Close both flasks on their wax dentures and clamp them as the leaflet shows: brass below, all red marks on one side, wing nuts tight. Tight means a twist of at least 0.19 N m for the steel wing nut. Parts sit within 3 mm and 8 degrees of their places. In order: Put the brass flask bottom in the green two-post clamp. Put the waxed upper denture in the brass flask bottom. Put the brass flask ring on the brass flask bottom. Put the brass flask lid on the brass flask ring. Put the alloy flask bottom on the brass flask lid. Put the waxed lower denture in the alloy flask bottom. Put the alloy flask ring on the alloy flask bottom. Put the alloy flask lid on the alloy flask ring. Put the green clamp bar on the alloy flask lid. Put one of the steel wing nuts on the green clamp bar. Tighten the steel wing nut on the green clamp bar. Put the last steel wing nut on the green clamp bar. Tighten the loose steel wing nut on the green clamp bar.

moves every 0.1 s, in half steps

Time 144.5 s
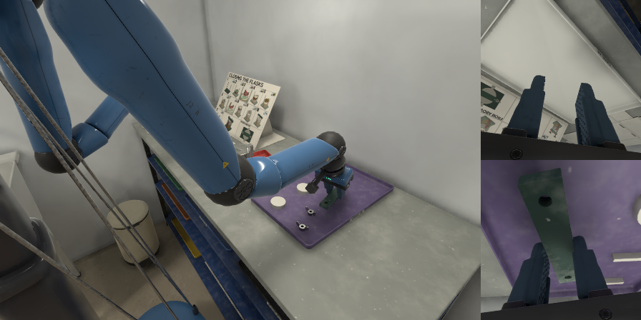C532 R567633409529591530428500569027e488566343 L426599476520591537407506536034e380573387

hold
hold
R484482509500492500500
R465464519500484500500
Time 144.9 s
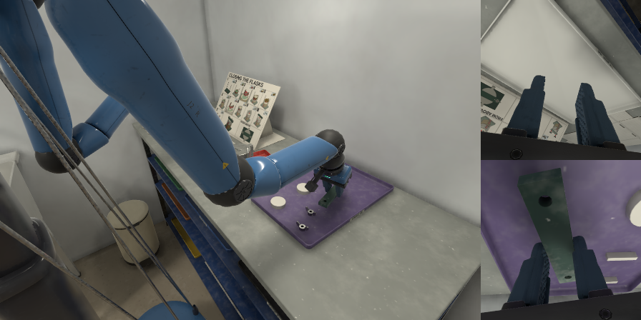C532 R564631411527591531425500566027e487566343 L426599476519591537407505536034e380573387

R447448530500474500500
R434438540500466500500
R428436543502464500500
R428436543502464500500
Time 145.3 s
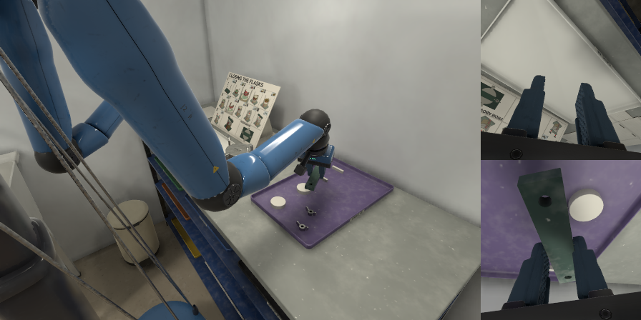C532 R550618419519591537411500545027e482568342 L426599476520591537407506536034e380573387

R426442543500462500500
R426448543500462500500
R426452545500462502500
R426456545500462502500
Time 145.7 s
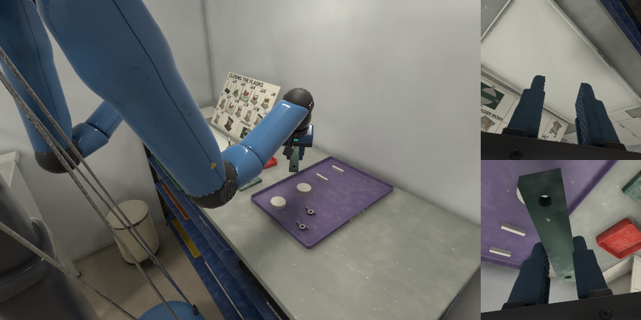C532 R534607429507591541402500518027e479568344 L426599476519591537407505536034e380573387

R426460543502462500500
R424464541502462500500
R426468541500462500500
R426472541500462500500
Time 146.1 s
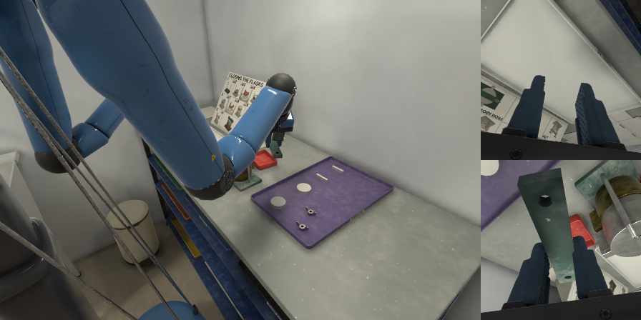C532 R517600438495591541401500488027e478567349 L426599476520591537407506536034e380573387

R426478541500464502500
R426484541500464502500
R426490541500462500500
R429494537500464500500
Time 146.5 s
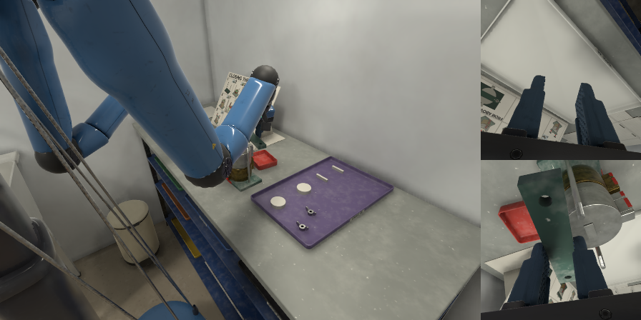C532 R500597448483591537408500460027e477565355 L426600476519591537407505536034e380573387

R433496535502466500500
R441500532502470500500
R461506521500480500500
R480512509500490502500
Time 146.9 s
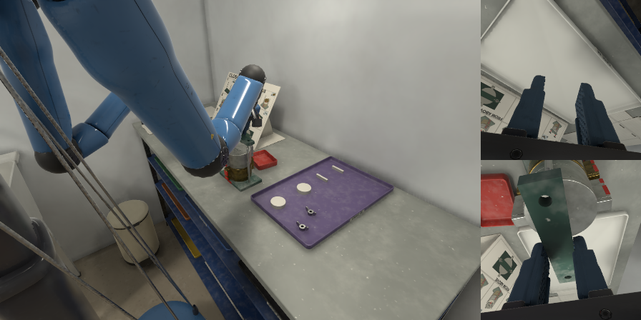C532 R489599454476591534417500444027e475563361 L426600476520591537407506536034e380573387

R492508502
hold
hold
hold
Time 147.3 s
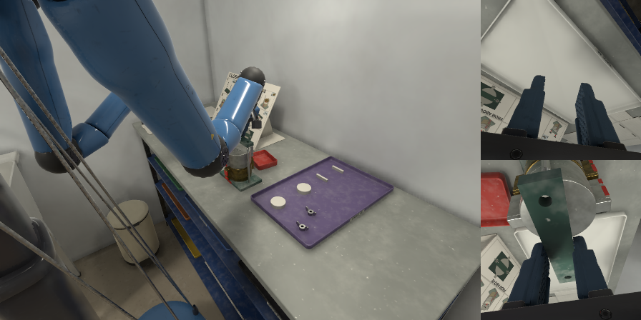C532 R489600454476591534418499443027e475563361 L426599476520591537407506536034e380573387

R500500498500498498500
R498502496
R498502498
R500502500
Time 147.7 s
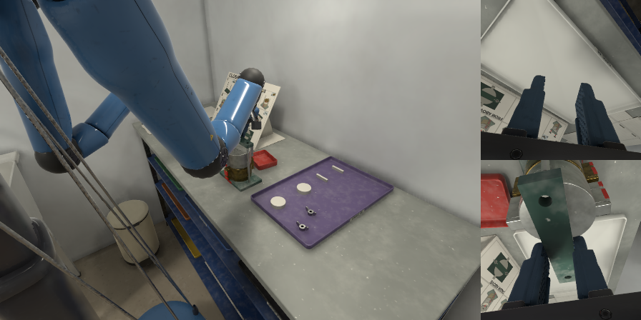C532 R488601453476591533418500442027e475563360 L426600476520591537407506536034e380573387

R500506498
R500508498
R500506500
R500500500
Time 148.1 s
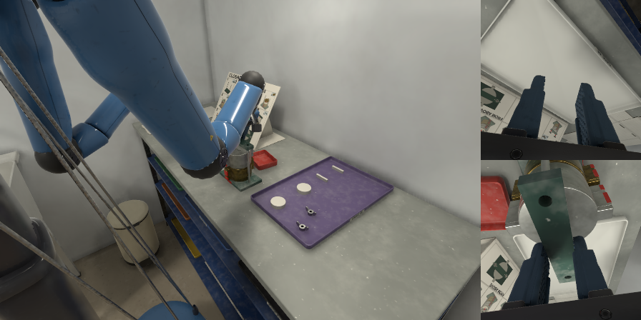C532 R488603453476591533418500442027e474563360 L426599476520591537407506536034e380573387

hold
hold
R500516498
R500534498
R500530500
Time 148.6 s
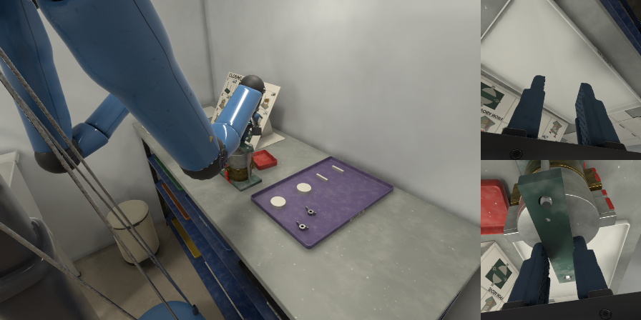C532 R488606453476591533418500442027e474563360 L426599476520591537407506536034e380573387

R500516500
hold
R500500498
hold
hold
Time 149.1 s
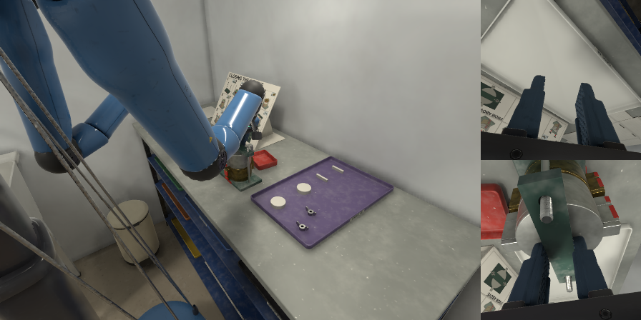C532 R488609453476591534418500442027e474564359 L426599476520591537407506536034e380573387

R500500500500500500515
hold
hold
hold
hold
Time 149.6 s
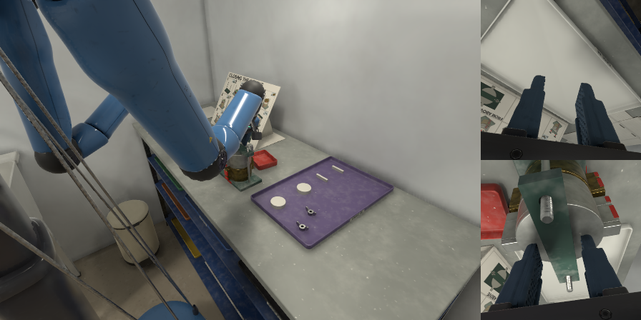C532 R488609453476591534418500442042e474564359 L426599476520591537407506536034e380573387

hold
R502488494
R506470488
R515462473500500494500
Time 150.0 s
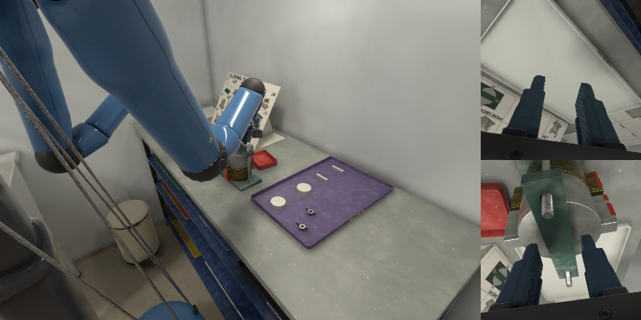C532 R489606452476591534418500442042e474564359 L426600476520591537407506536034e380573387

R526468451501502484500
R532486437503504476500
R533512431503506470500
R537528425501506466500
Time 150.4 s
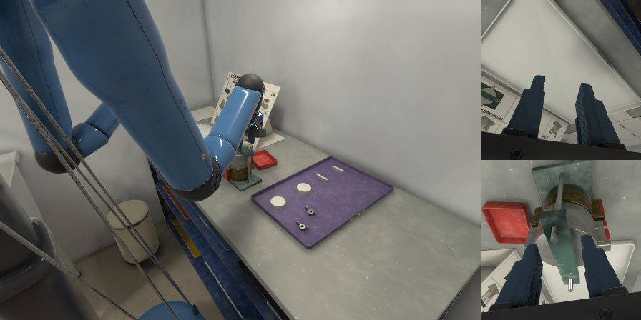C532 R496603439493593536418515445042e470569347 L426600476520591537407506536034e380573387

R543534422501504466500
R553538420501504470500
R561542422497504476500
R565542426495502482500
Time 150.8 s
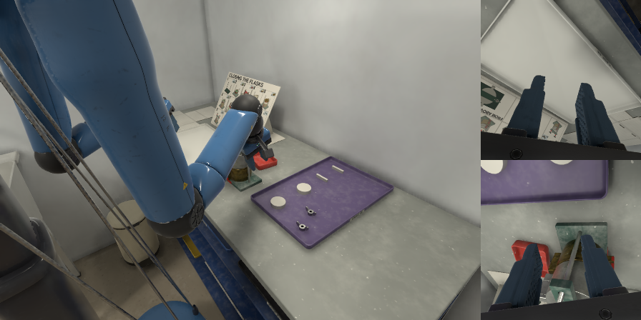C532 R507611422515592536422533447042e464573331 L426599476520591537407506536034e380573387

R571542431492500490500
R574542437488500496500
R576542443482500501500
R576540451476500509500
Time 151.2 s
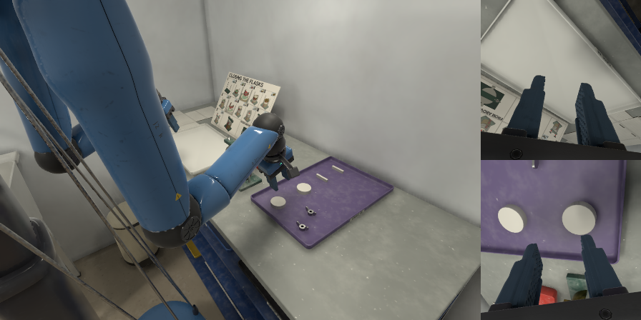C532 R524621408518594528423531444042e465573328 L426599475520591537407506536034e380573387

R576538459473500517500
R571534467471500519500
R565530472471500519500
R551528478475500515500
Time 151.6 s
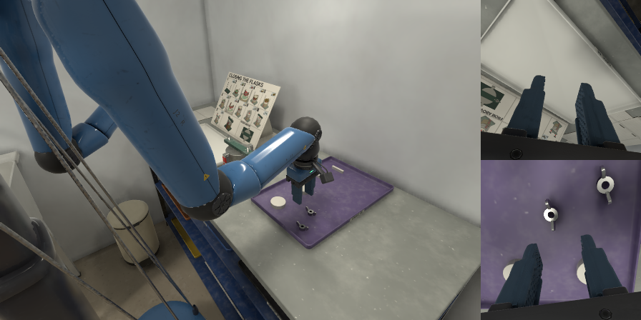C532 R540629400505600507421508440042e480569340 L426599476520591537407506536034e380573387

R531530485486500509500
R512524492494500504500
R502510496
hold
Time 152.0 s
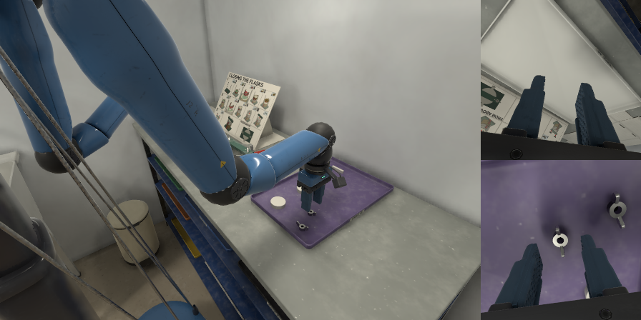C532 R544634398500600500421500439042e485567344 L426599476520591537407506536034e380573387

R500498500500500500500
R500500502
hold
R500510502500500500489
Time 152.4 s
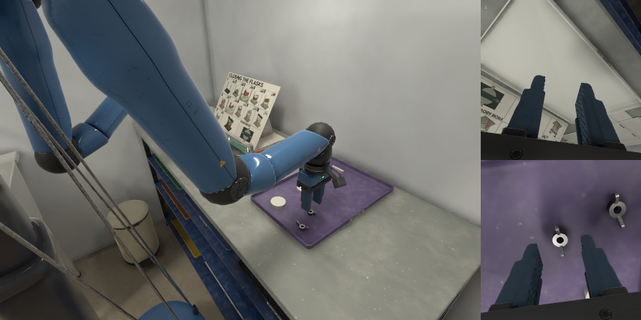C532 R544634398500600500421500439042e486567344 L426599476520591537407506536034e380573387

R500530502
R500538502
R500534500
R500524500
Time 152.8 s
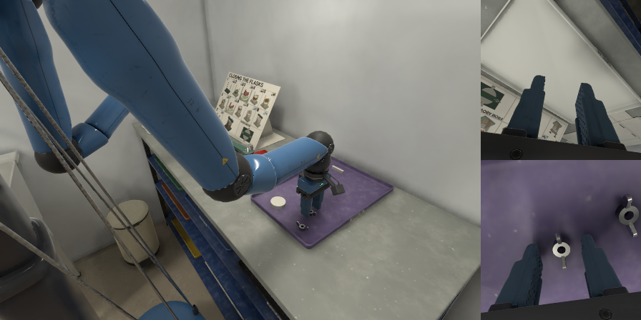C532 R544641398500600500421499439042e487566345 L426599476520591537407506536034e380573387

hold
hold
hold
hold
hold
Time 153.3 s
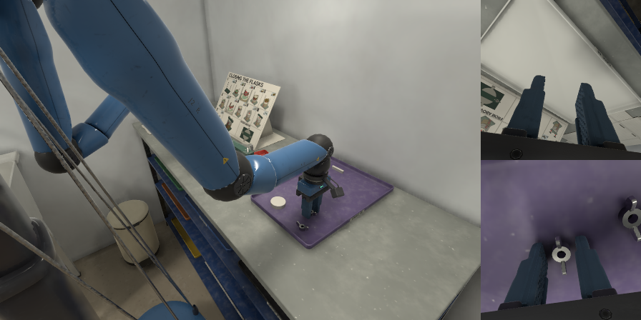C532 R544643398500600500421500439031e487566345 L426599476520591537407506536034e380573387

hold
R500500500500500500468
hold
hold
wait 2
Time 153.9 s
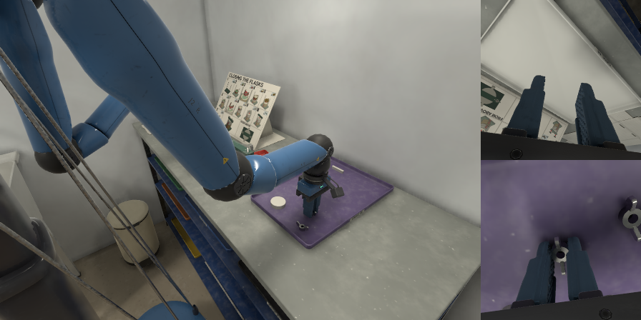C532 R544643398500600500421500439017e487566345 L426599476520591537407506536034e380573387

hold
R500490500
R500474500
R500466500
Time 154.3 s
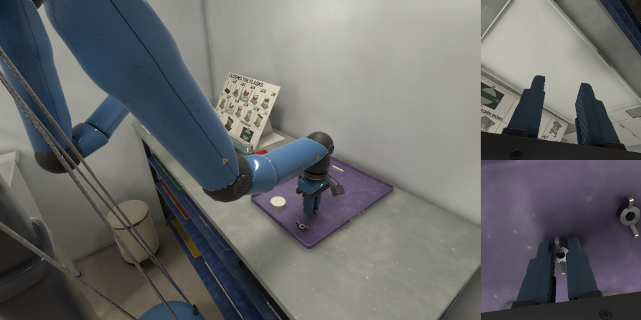C532 R544640398500600500421500439017e486566345 L426599476520591537407506536034e380573387

R500462498
R498470498
R500486500
hold
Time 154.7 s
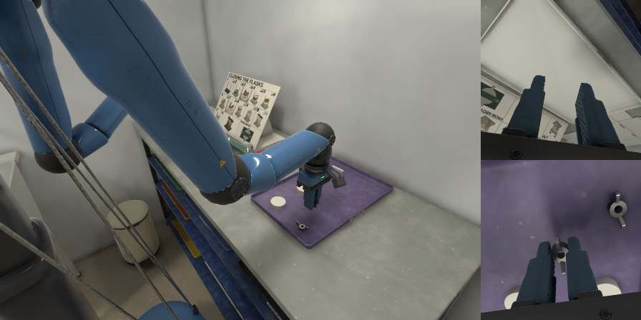C532 R544634398500600500421500439017e486566344 L426599476520591537407506536034e380573387

hold
hold
R489488514506498496500
R477472529512494490500
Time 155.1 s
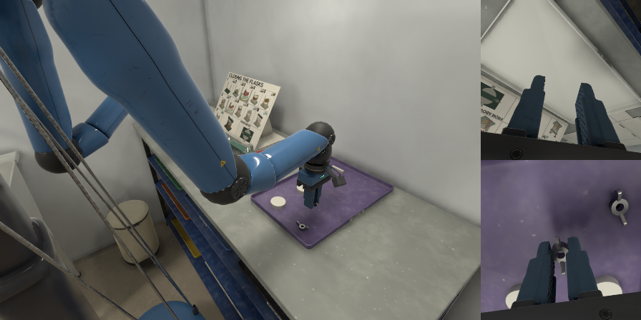C532 R544633399501600502421502439017e485567344 L426599476519591537407505536034e380573387

R466458543519488485500
R458446554523486483500
R450440560525484481500
R447440566525482481500
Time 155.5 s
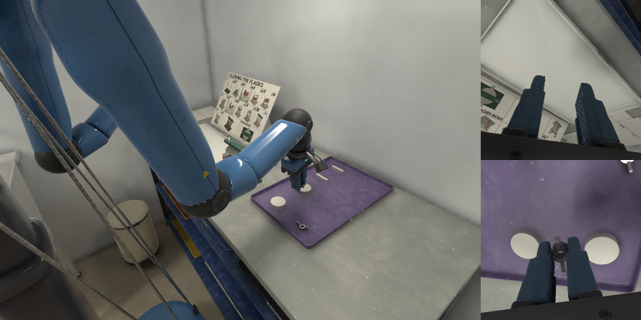C532 R534622411513597519429522433017e475570339 L426599476520591537407506536034e380573387

R443442570523482483500
R439446572519482487500
R437450574512480490500
R435452574508478494500
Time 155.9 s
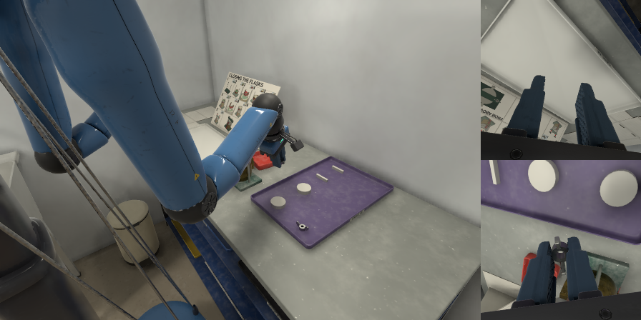C532 R521610427520592534443539428017e470571339 L426599476520591537407505536034e380573387

R431458573506478496500
R429464573502478500500
R427468573494480502500
R427474573486480503500
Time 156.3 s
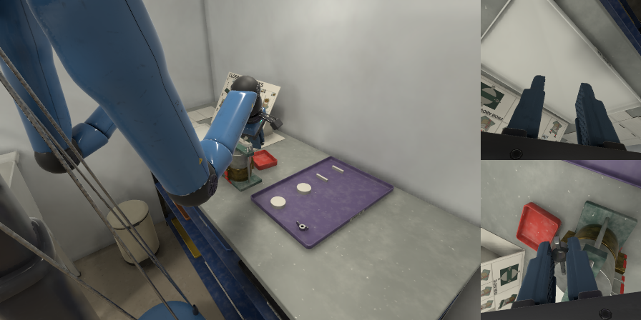C532 R505601443515592537456540420017e470569349 L426599476520591537407505536034e380573387

R429484569478478505500
R434490564474480507500
R440496554470482507500
R446500546468484509500
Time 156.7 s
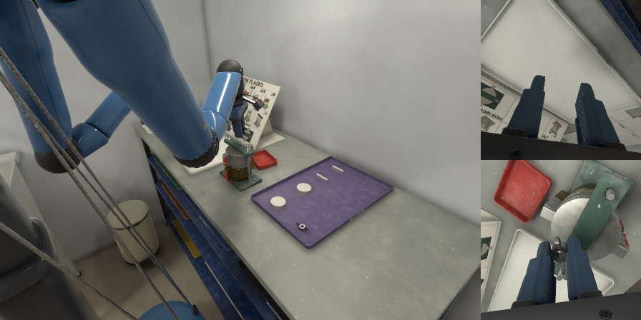C532 R490599457506598520468521408017e470559369 L426599476519591537407505536034e380573387

R453500538472486509500
R459500532476488507500
R471508521484492505500
R484514511492496504500
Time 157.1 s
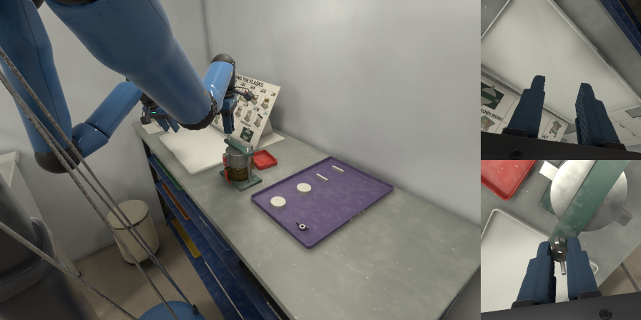C532 R481600464500600501476501403017e469546385 L426600476520591537407506536034e380573387

hold
R500502500500500500500
hold
hold
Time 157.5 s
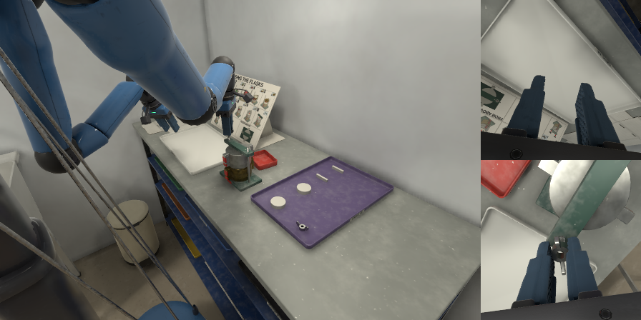C532 R480602465500600500476499403017e469545386 L426599476520591537407506536034e380573387

R498500498
R498502498
R498504498
R500504498
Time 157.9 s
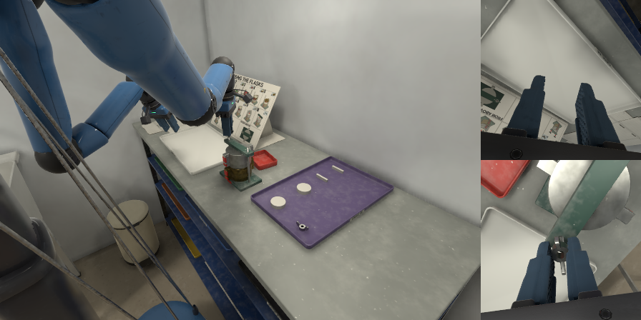C532 R480602465500600500476499403017e469545386 L426599476520591537407506536034e380573387

R500508498
R500510500
R500508500
hold
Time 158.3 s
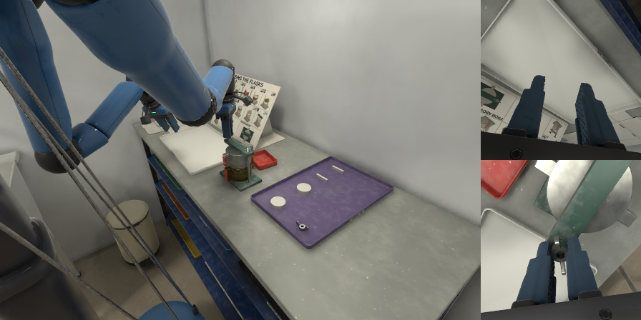C532 R480604465500600500476499403017e469545386 L426599476520591537407506536034e380573387

hold
hold
R500504500
R500510500
R500510500
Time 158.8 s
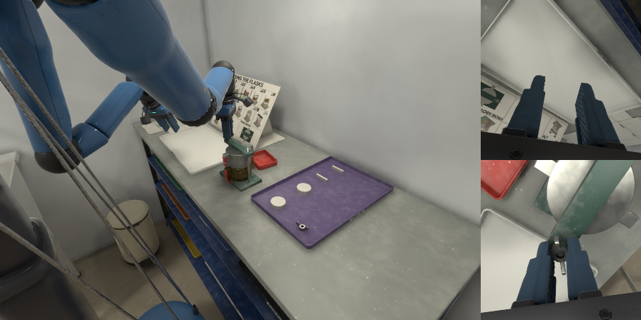C532 R480605464500600499476499403017e469545386 L426599476520591537407506536034e380573387

R500508500500502500500
R500504500500516500500
R500502500500530500500
R500502500500536500500
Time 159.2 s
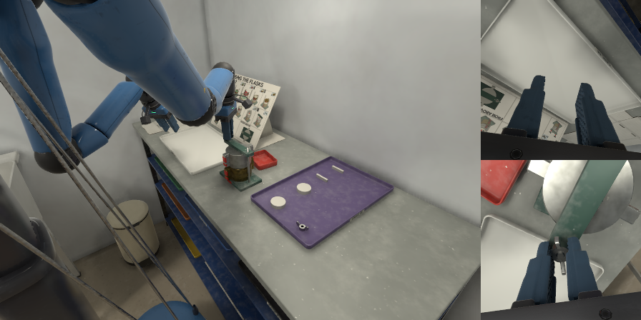C532 R480606465500600500465500406017e469545386 L426599475520591537407506536034e380573387

R500502500500538500500
R500500500500538500500
R500500500500536500500
R500500500500522500500
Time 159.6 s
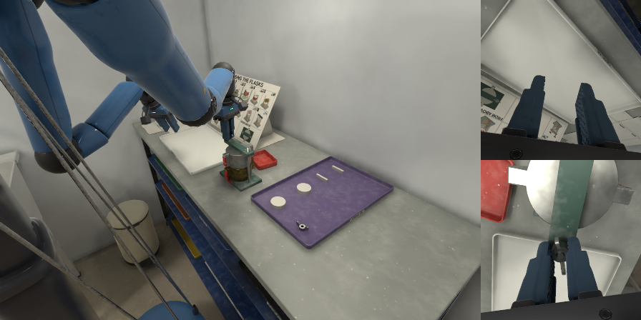C532 R480606465500600500440500420017e469545386 L426599476520591537407506536034e380573387

hold
hold
R500500500500500500531
hold
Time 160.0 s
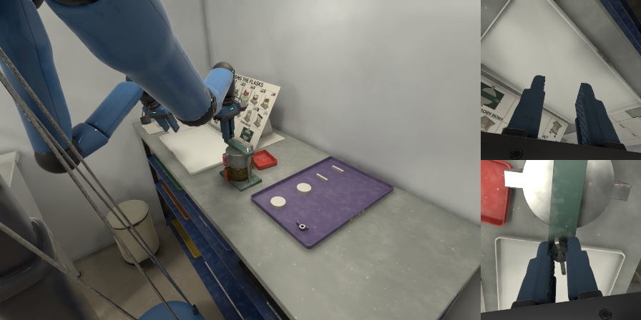C532 R480606465500600500438500422019e469545386 L426599476520591537407506536034e380573387

hold
hold
hold
hold
R498500498
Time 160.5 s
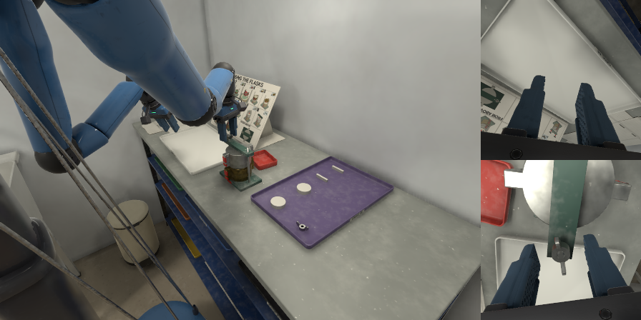C532 R480606465500600500438500422048e469545386 L426599476520591537407506536034e380573387

R498498490
R501496480
R509498470
R516500461
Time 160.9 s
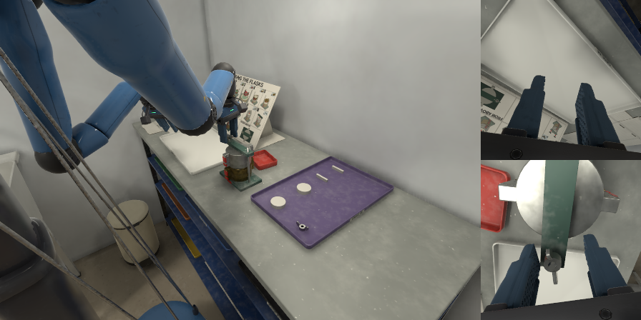C532 R481606461500600500438500422048e469549382 L426600476520591537407506536034e380573387

R508500460
R493500468
R477500477
R464500487
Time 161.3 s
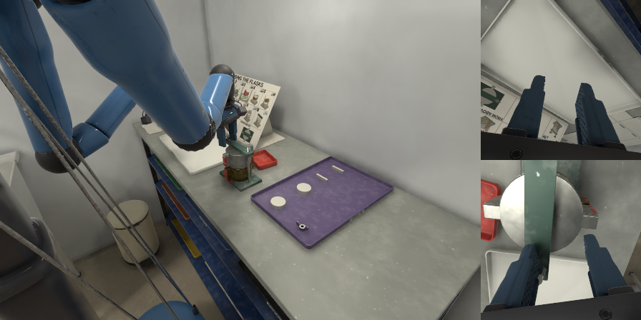C532 R479606454500600500438500422048e468555375 L426600476519591537407506536034e380573387

R458500502
R455500518
R461500531
R468498539
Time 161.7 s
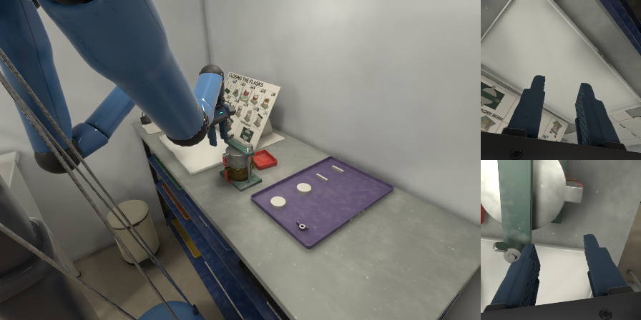C532 R471606458500600500438500422047e464553378 L426599475520591537407505536034e380573387

R488498540
R505500536
R521500527
R534498513
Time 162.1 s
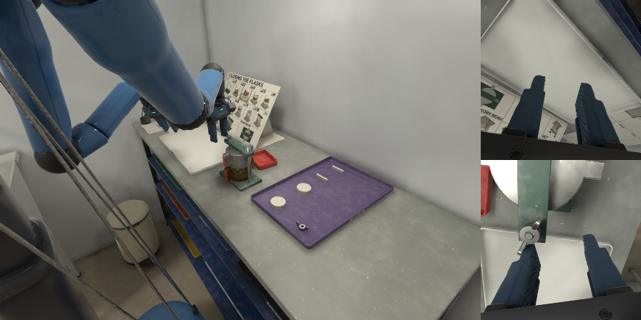C532 R472606464500600499438499422047e465547385 L425599476520591537407506536034e380573387

R542498498
R547498484
R541500470
R532500461
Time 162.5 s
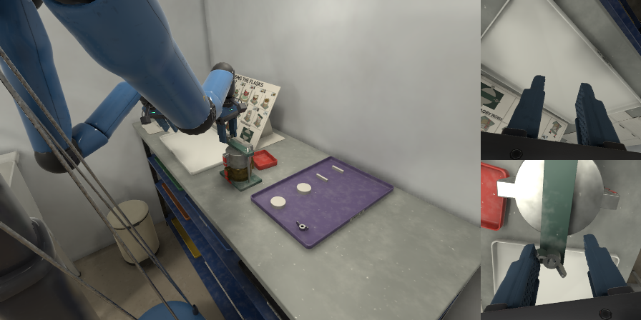C532 R481606460499600500438500421048e469549382 L426600476520591537407506536034e380573387

R514500458
R497500462
R479500473
R466500487
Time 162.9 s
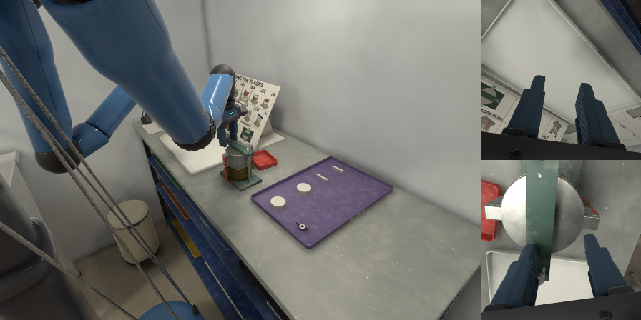C532 R480606454500600500438500422048e468555375 L426599476520591537407506536034e380573387

R458500500
R455500514
R459500528
R467498537
